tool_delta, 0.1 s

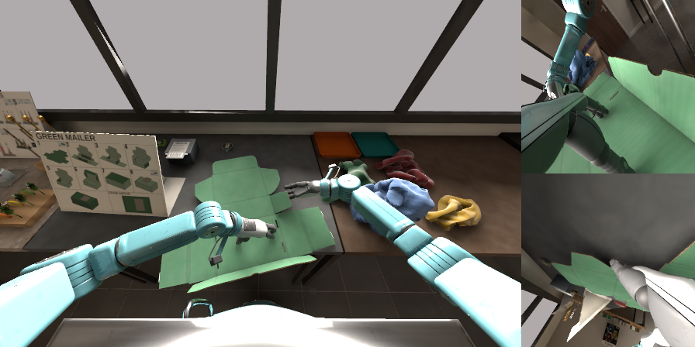R 77 488 404, -88 -36 33, -41 90 -13, 29, tips 55 104 74, 27 144 97, 4 153 103. L -17 583 222, 1 99 12, -98 3 -19, 96, tips 15 12 123, 21 -104 125, 4 -107 125. Base. Head 0 49. Camera 1453, 0 75 66, 100 0 0

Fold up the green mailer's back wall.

R500500500500500500499t500500500i500500500m499499502 L500501501499500500499t500499500i500499500m500500500 B500500500 E501500
